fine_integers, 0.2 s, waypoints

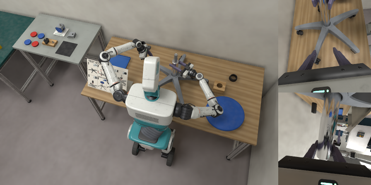R 527 -39 316, 34 94 0, -94 34 -1, 53. L 529 149 269, 9 -42 -90, -99 -11 -5, 74. Base. Camera -594 -252 1806, 44 23 -87, 31 -94 -9
52737,-3920,31601,-9498,13467,9474,5280,52861,14935,26859,20972,-19065,5239,7413,0,0,0

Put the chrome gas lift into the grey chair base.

52736,-3919,29903,-9461,13499,9445,4281,52804,14943,26911,20973,-19072,5251,7413,-73,-1,1
